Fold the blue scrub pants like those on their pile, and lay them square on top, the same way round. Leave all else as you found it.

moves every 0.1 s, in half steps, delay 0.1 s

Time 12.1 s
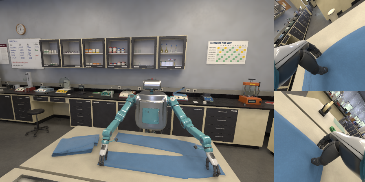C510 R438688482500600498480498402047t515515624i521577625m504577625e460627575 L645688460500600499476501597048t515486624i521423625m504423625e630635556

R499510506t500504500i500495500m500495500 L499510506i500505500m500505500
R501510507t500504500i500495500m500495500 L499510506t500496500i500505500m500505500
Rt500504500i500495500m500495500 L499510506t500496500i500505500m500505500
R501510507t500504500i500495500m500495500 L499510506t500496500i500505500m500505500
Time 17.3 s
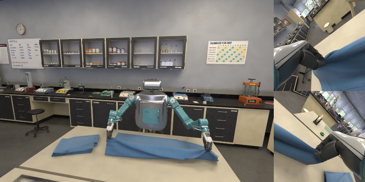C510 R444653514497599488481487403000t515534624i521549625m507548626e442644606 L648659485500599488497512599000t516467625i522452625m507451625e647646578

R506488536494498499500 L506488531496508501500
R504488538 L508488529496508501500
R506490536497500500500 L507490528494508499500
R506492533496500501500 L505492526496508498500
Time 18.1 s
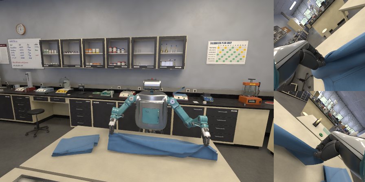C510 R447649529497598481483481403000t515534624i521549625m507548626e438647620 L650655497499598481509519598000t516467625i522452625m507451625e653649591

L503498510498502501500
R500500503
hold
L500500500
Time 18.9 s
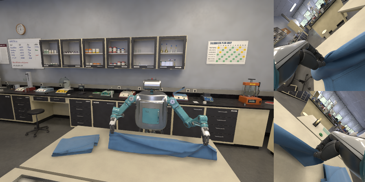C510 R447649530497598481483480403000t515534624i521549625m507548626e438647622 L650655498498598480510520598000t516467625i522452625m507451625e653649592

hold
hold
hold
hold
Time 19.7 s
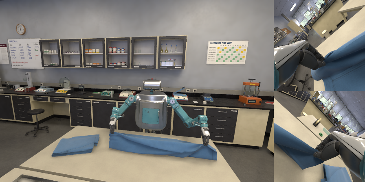C510 R447649530497598481483480403000t515534624i521549625m507548626e438647622 L650655498498598480510520598000t516467625i522451625m507451625e653649592

hold
hold
hold
hold
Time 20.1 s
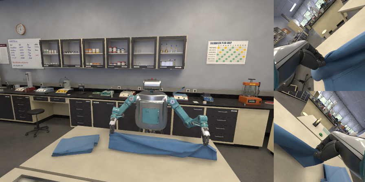C510 R447649530497598481483480403000t515534624i521549625m507548626e438647622 L650655498498598480510520598000t516467625i522451625m507451625e653649592

hold
hold
hold
hold
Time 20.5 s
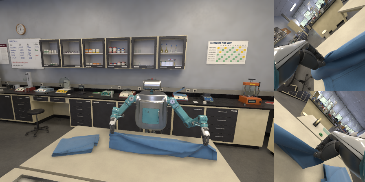C510 R447649530497598481483480403000t515534624i521549625m507548626e438647622 L650655498498598480510520598000t516467625i522451625m507451625e653649592

hold
hold
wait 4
L500500500
R500502500 L500502500
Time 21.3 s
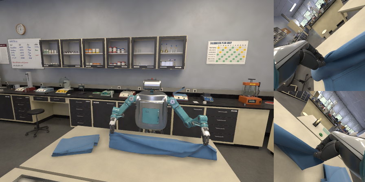C510 R447649530497598481483480403000t515534624i521549625m507548626e438647622 L650655498498598480510520598000t516467625i522451625m507451625e653649592

Re503494510 Le492496503
Re506488513 Le491490505
R498500501e507484515 Le493484508
Re508484517 Le493482511
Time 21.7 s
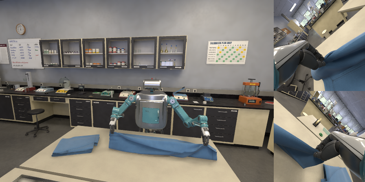C510 R447649530497598481483480404000t515534624i521549625m507548626e439645624 L650655498498598480510520598000t516467625i522451625m507451625e651647593

Re510480515 L500502500e491480512
Re511478517 Le491476512
Re512474519 L501502502e490474513
Re513472520 Le489470511
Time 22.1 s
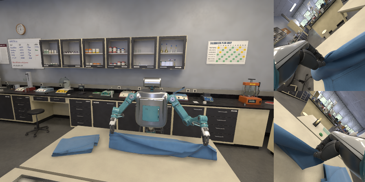C510 R447649530497598481483480403000t515534624i521549625m507548626e441640627 L650655498498598480510520598000t516467625i522451625m507451625e649642596

Re513470520 Le489468511
Re513468520 Le489466511
Re515468519 Le489464511
Re514466517 Le489464511
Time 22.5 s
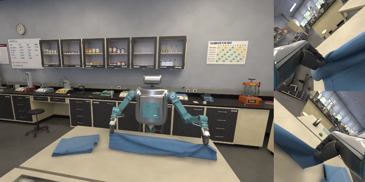C510 R447649530497598481483480403000t515534624i521549625m507548626e443635630 L650655498498598480510520598000t516467625i522451625m507451625e648637598

Re512466516 Le489464509
Re514466514 Le491464507
Re513466513 Le491464507
Re513466513 Le489464506
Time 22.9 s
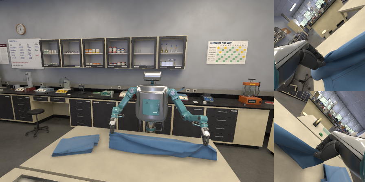C510 R447650530497598481483481403000t515534624i521549625m507548626e447626633 L650656498498598480510520598000t516467625i522451625m507451625e645628600

Re513466510 Le491462505
R498498501e512468509 L500498500e492464503
Re509472508 Le492470503
R500498500e508478507 Le494476502
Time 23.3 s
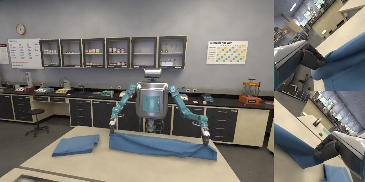C510 R447649531497598481483481403000t515534624i521549625m507548626e449619635 L650656498498598480510520598000t516467625i522451625m507451625e643620601

Re507482505 L500498500e496480501
Re505484503 Le497484500
hold
hold
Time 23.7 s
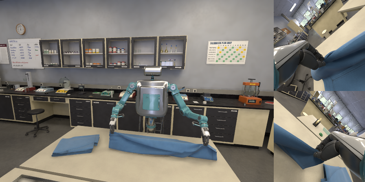C510 R447649530497598481483480403000t515534624i521549625m507548626e450617635 L650655498498598480510520598000t516467625i522451625m507451625e642617601

R500498500
hold
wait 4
R500498503 L501498502
R501500512497500500500 L503498508497502500500
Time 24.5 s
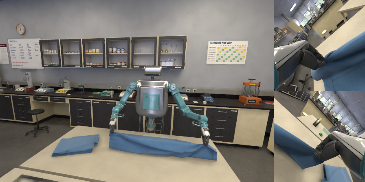C510 R447649530497598481483480403000t515534624i521549625m507548626e450616635 L650655498498598480510520598000t516467625i522451625m507451625e642617601

R503502520496500501500 L504498515497504500500
R504506528496500501500 L503498520496506501500
R504506530496500501500 L505500522496506501500
R503506533496500501500 L506502523496506501500
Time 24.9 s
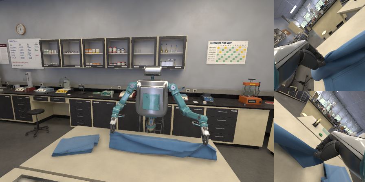C510 R448650535496597478483478404000t515534624i521549625m507548626e451617642 L651655501497597478512522597000t516467625i522451625m507451625e644618605

R506506536494500502500 L507502525496506501500
R507508538493500501500 L505502526494508502500
R505510539493500501500 L507502528493508501500
R507512541493500501500 L507502528493508501500
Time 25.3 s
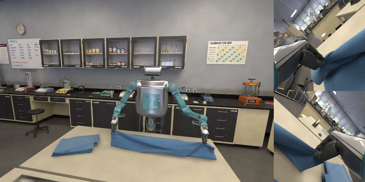C510 R449652542496596474483473405000t515534624i521549625m507548626e453618652 L652656506495597474517526595000t516467625i522451625m507451625e646618612

R507512541494500502500 L506504531494508502500
R508514542494500502500 L506504531494508502500
R506514543493500501500 L506504531493508501500
R506514543493500501500 L506506531493510501500
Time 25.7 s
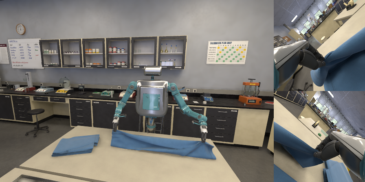C510 R451654551494595469483468407000t515534624i521549625m507548626e456617662 L653656512493595470522531592000t516466625i522451625m507451625e648617619

R506516543491500502500 L508508532491510502500
R508518542491500502500 L508510532491508502500
R509520544491500502500 L506514533491508505500
R506522543490500503500 L508516532491508505500
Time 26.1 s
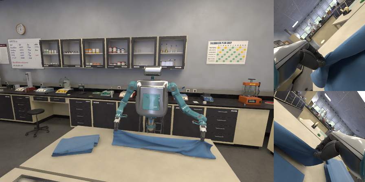C510 R452658560494593463484463409000t515534624i521549625m507548626e461616673 L654658519490593465527537589000t517466625i522451625m507451625e649617625

R506524543488500501500 L509520534490508503500
R507524541488500501500 L508522532490508503500
R507526541490500503500 L505526532491508505500
R507526541490500503500 L505526529491508505500
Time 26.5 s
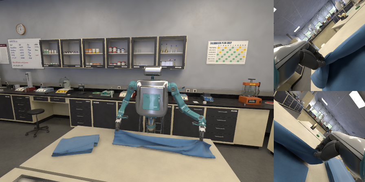C510 R454662568492589456484455412000t515534624i521549625m507548626e467614682 L656663526485590459531544584000t517466625i522451625m507451625e646618630

R507526538490500500500 L507526528490508503500
R506526536490500500500 L507526525490508503500
R504526535491500502500 L506526523491508505500
R506526533491500502500 L505526522492508503500
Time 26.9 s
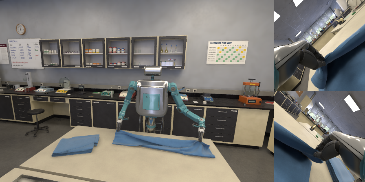C510 R455668576491586449485449416000t515534624i521549625m507548626e472612687 L657668531479586453534551579000t517466625i522451625m507451625e643620630

R506526531491500502500 L506524521492506503500
R504526530491500502500 L504524518492506503500
R504524528491500502500 L505522516492506503500
R504524528493500501500 L504522515494506502500
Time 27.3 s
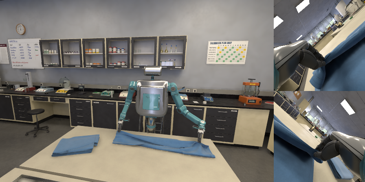C510 R456673581490583444486444419000t515534624i521549625m507548626e475611689 L657672535475583450536556574000t517466625i522451625m507451625e642620628

R504524525493500501500 L506522513495506504500
R503522523494500502500 L504522512495504504500
R503520520494500502500 L503520510494504502500
R502520519496500501500 L502518509494504502500
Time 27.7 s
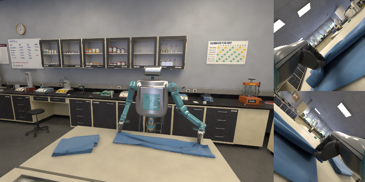C510 R457678587489579440486439422000t515534624i521549625m507548626e478612690 L658678538471579446537561570000t517466625i522451625m507451625e642620623

R504520518496500501500 L502518509497504502500
R504516515496500501500 L503516508497504502500
R503514513496500501500 L502514506496504501500e510488474
R501508507 Le506490482
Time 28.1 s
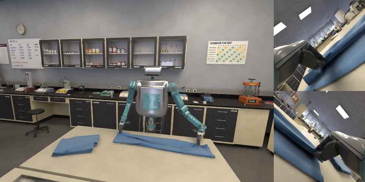C510 R458681590489577437487436424000t515534624i521549625m507548626e480612689 L658681539468577444538564567000t517466625i522451625m507451625e644619618

hold
hold
hold
hold
hold
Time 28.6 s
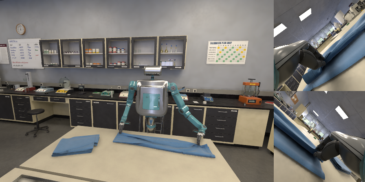C510 R458682591489576436487435425000t515534624i521549625m507548626e480612688 L658682540468577444539564566000t517466625i522451625m507451625e644619617

R499502506 L501500502
R500502510 L501502502
R501504514 L501502502
R502502516 L501502502
R501504517 L501504502
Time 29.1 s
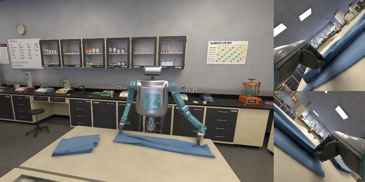C510 R458683593489576436487435425000t515534624i521549625m507548626e480611690 L658682540468577444539564566000t517466625i522451625m507451625e644618617

R501504517 L503504500
R501502514
R501502512 L501502502
R501502507
